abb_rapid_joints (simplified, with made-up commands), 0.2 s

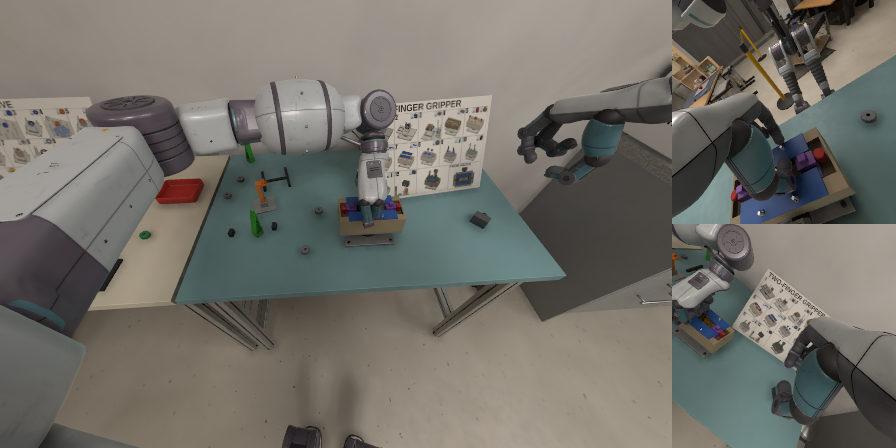R joints 124 77 -84 125 84 -67 25, 614 -297 300, 0 0 -100, 90 43 0, 13, tips 24 34 133, 26 82 135, 9 54 93. L joints 108 28 -90 92 121 -93 -100, 610 10 103, -1 -2 -100, 96 28 -1, 14, tips 24 -33 134, 26 -80 136, 8 -56 79. Torso joints 458. Base. Head 11 51. Camera 202 14 561, 62 12 -77, 18 -98 0
T_ROB_R: MoveAbsJ [123.5,77.0,-83.8,125.1,84.3,-66.6,25.4], v10, fine, tool0;
T_ROB_R: g_MoveTo 13.4;
T_ROB_R: Set_thumb [24.2,34.2,132.8];
T_ROB_R: Set_index [25.7,81.8,135.1];
T_ROB_R: Set_middle [8.9,54.4,92.7];
T_ROB_L: MoveAbsJ [107.9,28.1,-90.0,91.7,120.6,-92.6,-100.3], v10, fine, tool0;
T_ROB_L: g_MoveTo 14.2;
T_ROB_L: Set_thumb [24.3,-33.3,134.1];
T_ROB_L: Set_index [26.4,-79.6,136.0];
T_ROB_L: Set_middle [8.4,-56.2,78.5];
Set_torso [458.2];
Set_base [0.0,0.0,0.0];
Set_head [10.6,50.7];

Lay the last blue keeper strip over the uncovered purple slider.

T_ROB_R: g_MoveTo 13.9;
T_ROB_R: Set_thumb [24.3,34.2,132.8];
T_ROB_R: Set_index [25.2,82.4,135.5];
T_ROB_R: Set_middle [8.9,54.4,92.8];
T_ROB_L: MoveAbsJ [107.8,28.1,-90.1,91.6,120.6,-92.6,-100.4], v10, fine, tool0;
T_ROB_L: g_MoveTo 16.4;
T_ROB_L: Set_thumb [24.3,-31.3,134.1];
T_ROB_L: Set_index [26.4,-81.6,136.0];
T_ROB_L: Set_middle [8.4,-56.2,78.4];
Set_base [0.0,-0.1,0.0];
